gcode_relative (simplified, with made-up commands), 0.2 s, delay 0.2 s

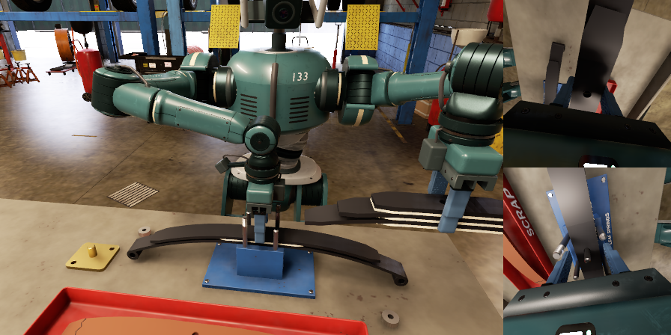R 382 3 121, 0 0 -100, -100 -2 0, 59. L 497 285 263, 0 0 -100, 100 2 0, 45. Base. Camera 934 64 540, -88 -13 -45, -15 99 0

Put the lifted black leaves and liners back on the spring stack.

T1 G91 G1 X0.6 Y-1.3 Z25.0
T2 G91 G1 X-0.5 Y-0.8 Z-0.2 A0.0 B0.0 C0.0 S32.6
